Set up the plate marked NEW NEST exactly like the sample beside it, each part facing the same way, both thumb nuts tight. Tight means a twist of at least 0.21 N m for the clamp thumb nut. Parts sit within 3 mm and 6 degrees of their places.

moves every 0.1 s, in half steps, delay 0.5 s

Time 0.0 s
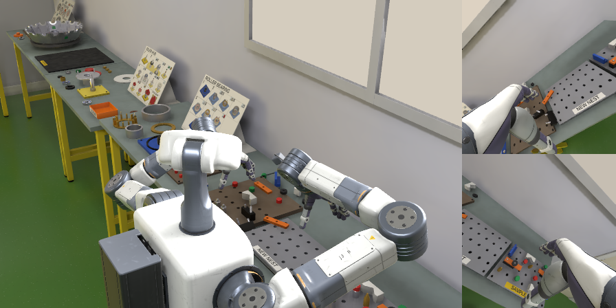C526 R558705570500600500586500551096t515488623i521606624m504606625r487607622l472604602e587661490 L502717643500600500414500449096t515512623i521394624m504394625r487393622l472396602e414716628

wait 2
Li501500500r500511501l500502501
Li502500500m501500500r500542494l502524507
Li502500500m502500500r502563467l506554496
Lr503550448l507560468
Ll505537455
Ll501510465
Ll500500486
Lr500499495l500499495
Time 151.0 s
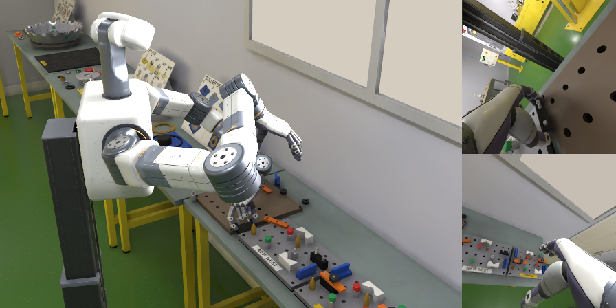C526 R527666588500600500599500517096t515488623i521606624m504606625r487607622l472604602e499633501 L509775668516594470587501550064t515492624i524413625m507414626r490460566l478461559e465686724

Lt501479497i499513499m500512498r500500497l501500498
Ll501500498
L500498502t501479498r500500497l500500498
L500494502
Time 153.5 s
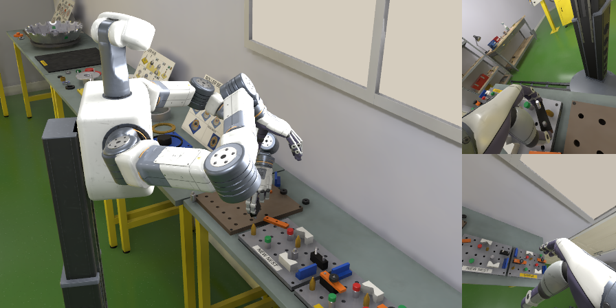C526 R528666588500600500599500517096t515488623i521606624m504606625r487607622l472604602e499633501 L518753665494600500521501598061t515491624i524416625m507415625r490457555l478458551e467673728

L516544498492448522500
L508536500494462516500e492522496
L502526500496478510500e496514496
L500514500498490504500e498506498
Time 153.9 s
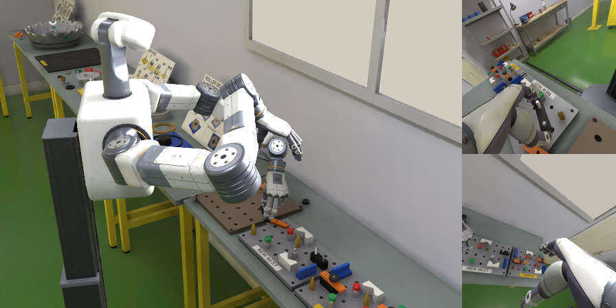C526 R528666588500600500599500517096t515488623i521606624m504606625r487607622l472604602e499633501 L528758660472596491474501597061t514491624i524416625m507415625r490457555l478458551e473678721

L500506500
hold
hold
hold
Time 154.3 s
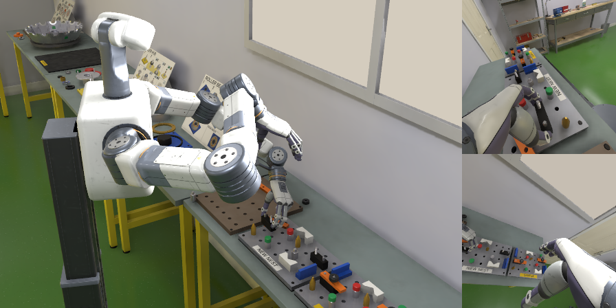C526 R528666588500600500599500517096t515488623i521606624m504606625r487607622l472604602e499633501 L530765659465591479450501587061t515491624i523416626m507415625r490457555l478458551e472683719

L500502500498502500500
L500508500
L498512500498502502500
L498512500
L500512500
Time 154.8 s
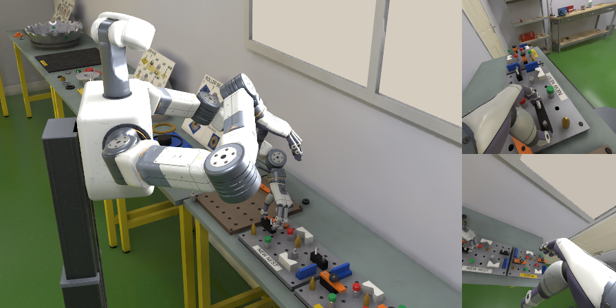C526 R528666588500600500599500517096t515488623i521606624m504606625r487607622l472604602e499633501 L530767659464591477448501585061t515491624i523416626m507415625r490457555l478458551e472684719

L500512500
L500512500
L500510500
L500508500
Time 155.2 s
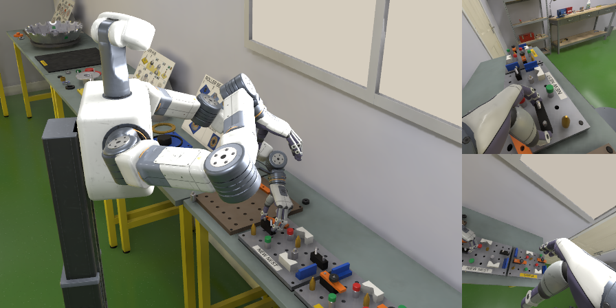C526 R528666588500600500599500517096t515488623i521606624m504606625r487607622l472604602e499633501 L530769659463590477449501586061t515491624i523416626m507415625r490457555l478458551e472686717

L500502500
hold
hold
L500502500t501483498i500508499m499507499
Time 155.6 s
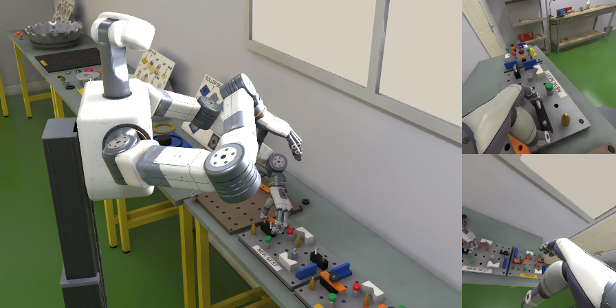C526 R528666588500600500599500517096t515488623i521606624m504606625r487607622l472604602e499633501 L530771659463590477449501586061t515491624i523416626m507415625r490457555l478458551e473688716

L500502500500502500500t500494500i500503500m500502500
Lt500501500i500499500m500499500
Lt500503500i500497500m500497500
Lt500505500i500495500m500495500
Lt500506500i500493500m500494500r500502504l501502503
Lt500504500i500496500l501503505
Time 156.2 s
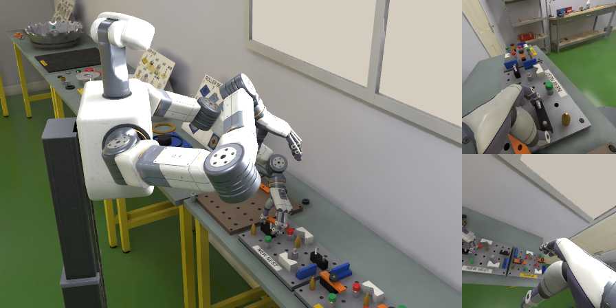C526 R528666588500600500599500517096t515488623i521606624m504606625r487607622l472604602e499633501 L530772659463590477449501586062t515492624i524415625m506415625r490457555l478458551e473688716

Lr500502507l501502506
L500490500r500500504
L500474500r500500504l500500504
L500456502502508496500l500500502
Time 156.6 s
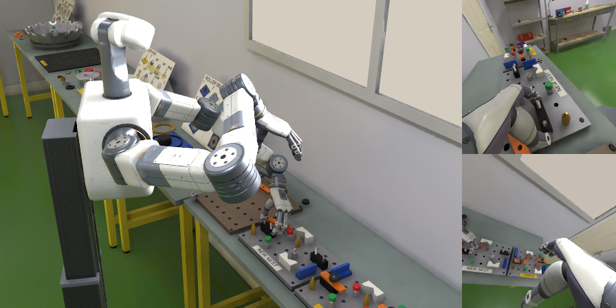C526 R528666588500600500599500517096t515488623i521606624m504606625r487607622l472604602e499633501 L530772659463590477450501586072t516497625i524410626m507410625r490457556l478458551e473688715

L500444502504526490500t500499500r500500502l500500502e510460514
L502440504506544484500t500488500i500511500m500512500r500501502e520458502
L506444510506556480500e526462493
L510458520504560478500t500489500i500511500m500512500e524474484
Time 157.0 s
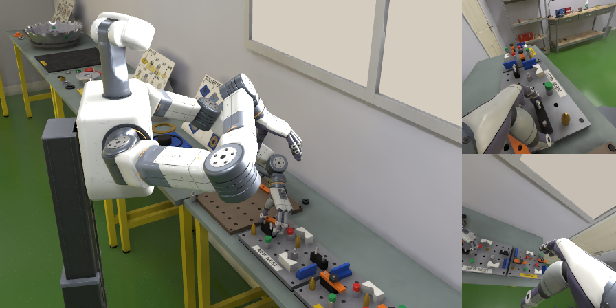C526 R528666588500600500599500517096t515488623i521606624m504606625r487607622l472604602e499633501 L530771659463590477450501586076t515499624i524408625m507408625r490459563l479461557e473688716

L515478534502562476500t500490500i500506500m500505500e524484478
L519496542500562476500t499497500i500505500m500505500
L521510544498562476500t499498500i500505500m500504500
L517522540496560478500t500501500i500501500m500501500
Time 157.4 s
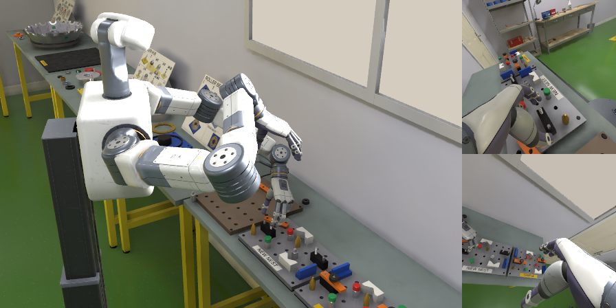C526 R527666588500600500599500517096t515488623i521606624m504606625r487607622l472604602e499633501 L531759660468594489472502596058t515490625i524417626m507417625r490460566l478461560e475680718

L515532536494562478500t501494499i500503499m500503499r500500499l501500499
L511538528492558478500t500497500i500501500m500501500r500500501l501500500
L506538518492552482500t500494499i500504499m500503499r500500499l500500499
L502534510494540486500t499500500i500500501m500500501r500500501l500500501
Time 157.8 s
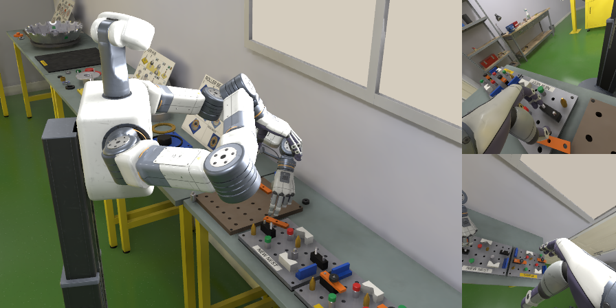C526 R528666588500600500599500517096t515488623i521606624m504606625r487607622l472604602e499633501 L535757668481598500512503599044t515483625i524424626m507424625r490460566l478461560e480678713

L500524502496524492500t500501500i500499500
L500516500
L500508500
hold
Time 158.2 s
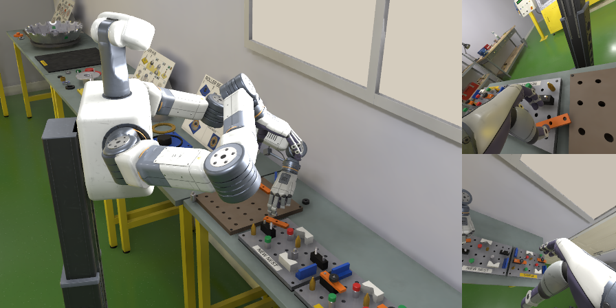C526 R528666588500600500599500517096t515488623i521606624m504606625r487607622l472604602e499633501 L537763674494600500546503589039t515480624i524426625m506426625r490460566l479461559e483681707

L500502500
hold
hold
L502508502
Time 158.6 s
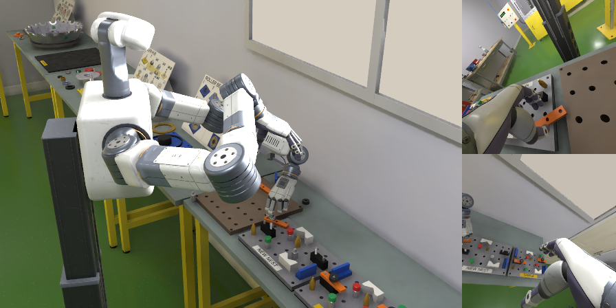C526 R528666588500600500599500517096t515488623i521606624m504606625r487607622l472604602e499633501 L537768674499600498558502581039t515480624i524426625m507426626r490460566l479461560e484685702

L502516502t500496500i500504500m500504499
L502528502t500493499i500503500r500500499l500500499
L500534498t500497500i500504500m500503500
L500530498t501492498i499504499m500504499r500500499
L500520498t500498500i500504500m500504500r500500501
L500512502t500498501i500503501m500504501r500500501
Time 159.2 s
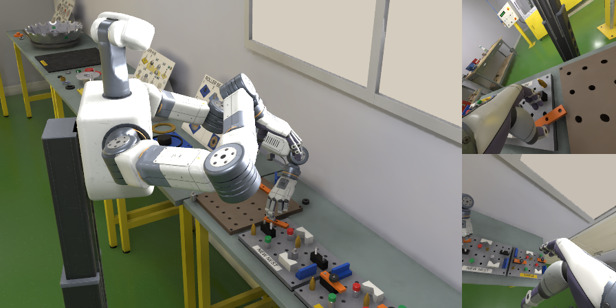C526 R528666588500600500599500517096t515488623i521606624m504606625r487607622l472604602e499633501 L538769674499600498558502581039t515480624i524426625m507426626r490460566l479461560e485686700

Li500503501m500504501
Lt500498501i500505500m500505500
Lt500497500i500506499m500506499
L500504500t500495500i500506500m500501500
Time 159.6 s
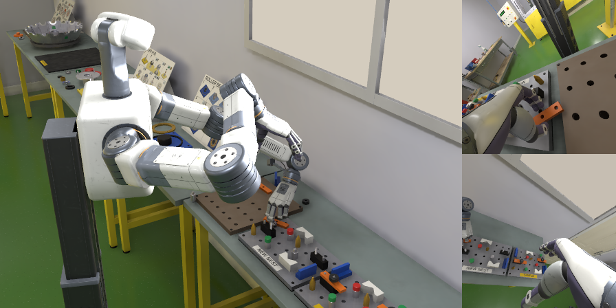C526 R528666588500600500599500517096t515488623i521606624m504606625r487607622l472604602e499633501 L538774674499600498558502581028t515474624i524431625m506431625r490460566l479461559e485689696

Lt500494499i500502500m500503499r500500499
Lt501483494i499507497m499508496r500500497l500500498
Lt502472489i498513494m499514493
Lt503470487i498515494m499515493r500500497l501499497
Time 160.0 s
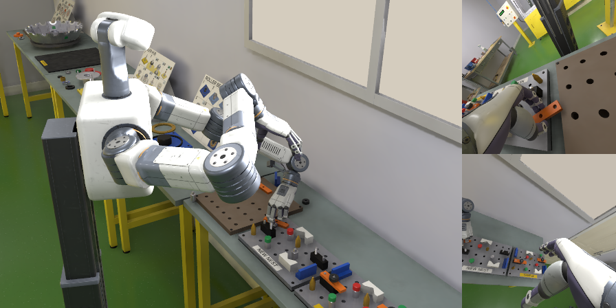C526 R527666588500600500599500517096t515488623i521606624m504606625r487607622l472604602e499633501 L538775674499600498558502581021t515472624i523435626m507436626r490460566l479461559e486689694

Lr500500497
Lt503471488r500500497l501499498
L498498498r500500497l500500498
L498488498500498500500r500500497l500500498
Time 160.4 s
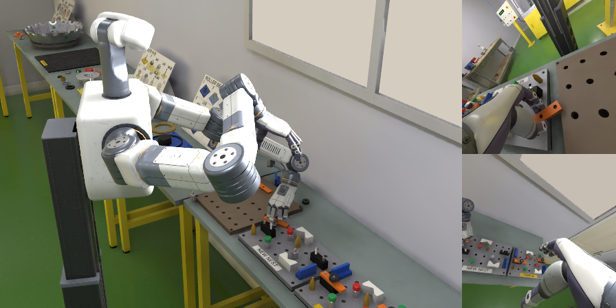C526 R527666588500600500599500517096t515488623i521606624m504606625r487607622l472604602e499633501 L538775674499600498558502582017t515470624i524438625m506438625r490460564l478461558e486689694

L500476498500488500500e491478544
L504460496500470500500r500499497l500499498e481468568
L506452488500452500500e470466581
L510446476498438500500e462468583
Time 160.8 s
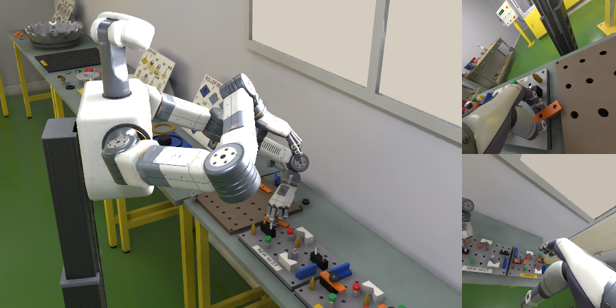C526 R528666588500600500599500517096t515488623i521606624m504606625r487607622l472604602e499633501 L538775674499600498558502581016t516469624i524438625m506438625r490460561l479460555e486689694

L515448464498432500500r499499499l500499499
L521454456498428500500
L525462448500428500500
L529468447500428500500r500498499l500500499e487472530
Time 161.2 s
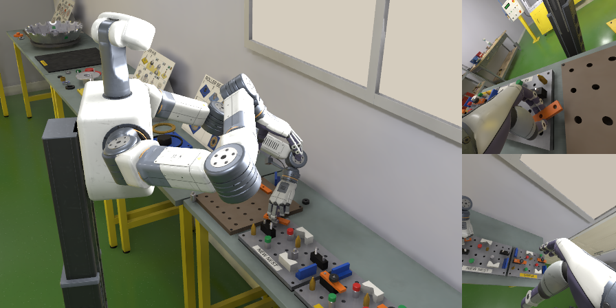C526 R528666588500600500599500517096t515488623i521606624m504606625r487607622l472604602e499633501 L538771674499600499548501588016t515469624i524438625m506438625r490459558l479459553e484686701

L529472445500430498500e498466520
L529478445500428498500e508458510
L527482445500432498500e522448496
L525486450498442500500e536436481
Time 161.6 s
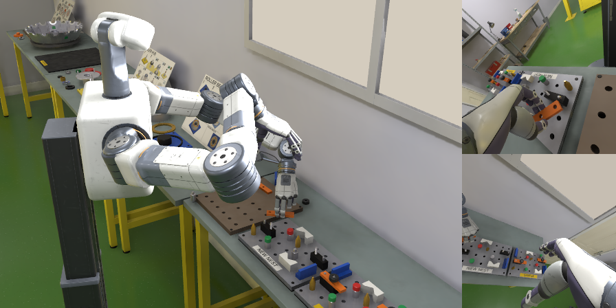C526 R528666588500600500599500517096t515488623i521606624m504606625r487607622l472604602e499633501 L542761666500600499499501600016t515469624i524438625m506438625r490458556l478458551e476680717

L521488456500450500500e543424469
L521490464500456500500
L517492470500462498500e541430455
L513494474500466500500e529458465
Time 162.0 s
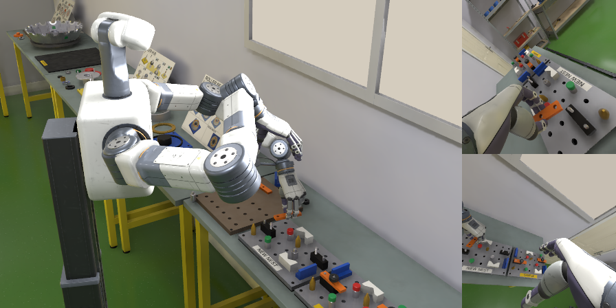C526 R528666588500600500599500517096t515488623i521606624m504606625r487607622l472604602e499633501 L548756655501600499454501589016t515469624i524438625m506438625r490457556l478458551e478672719

L511494472500468500500e510496484
L513494472500466500500e498536498
L519494464500456500500e492566498
L527492455500442500500
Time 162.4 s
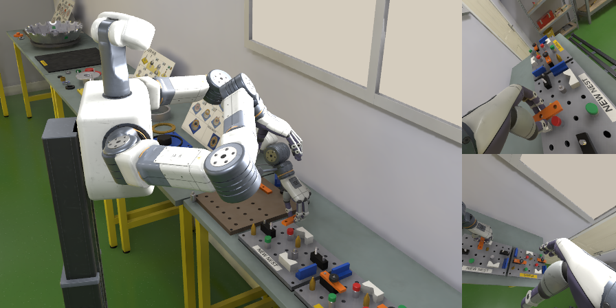C526 R528666588500600500599500517096t515488623i521606624m504606625r487607622l472604602e499633501 L551755648501600499430502572016t515469624i524438625m506438625r490457556l478458551e486659712

L531490445500432498500
L533490439500426498500
L533494439500426498500e532542415
L531498439500428500500e534532401
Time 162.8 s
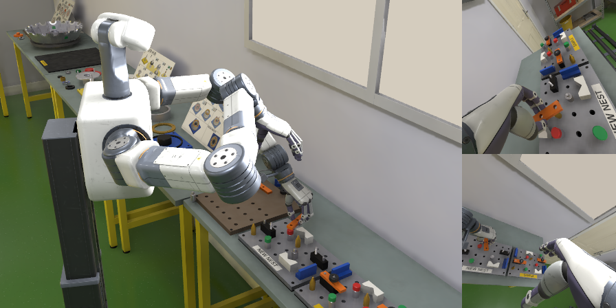C526 R528666588500600500599500517096t515488623i521606624m504606625r487607622l472604602e499633501 L553754643501600499418501558016t515469624i524438625m506438625r490457556l478458551e487659709

L531504441502428500500e532528387
L529510441502428500500e524530376
L521520450502434500500e514532382
L515526462500444500500e502536398
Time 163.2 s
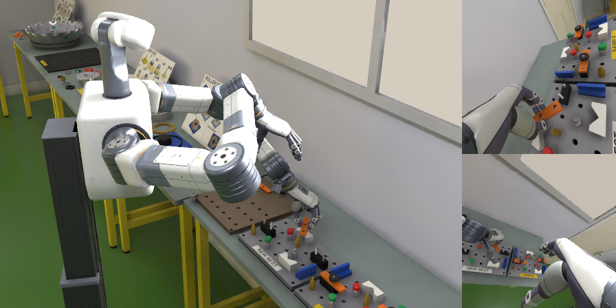C526 R528666588500600500599500517096t515488623i521606624m504606625r487607622l472604602e500633501 L560752632502600500401502511016t515469624i524438625m506438625r490457556l478458551e490674699

L508528482500462500500e493536432
L504522492500480500500e491532460
L500514500502492500500e490522484
Le494516494
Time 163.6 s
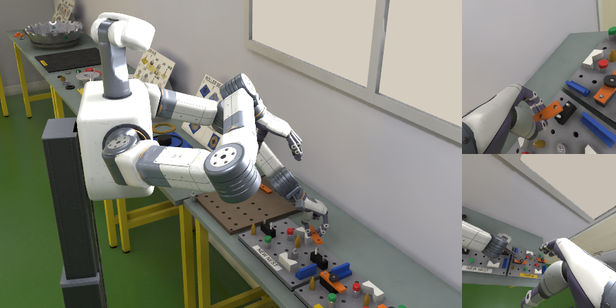C526 R528666588500600500599500517096t515488623i521606624m504606625r487607622l472604602e500633501 L565754621502600500406502466016t515469624i524438625m506438625r490457556l478458551e495679677

hold
hold
Lt504471488i497515495
hold
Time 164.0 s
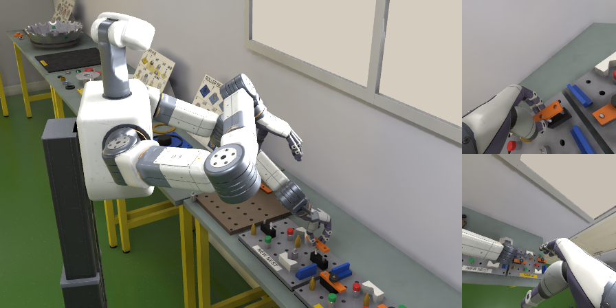C526 R528666588500600500599500517096t515488623i521606624m504606625r487607622l472604602e499633501 L567759618501600501414501450016t515469624i524438625m506438625r490457556l478458551e494685668

hold
L500504500498500498500
L498510500496502496500e492518508
L498514500496502496500e488524506
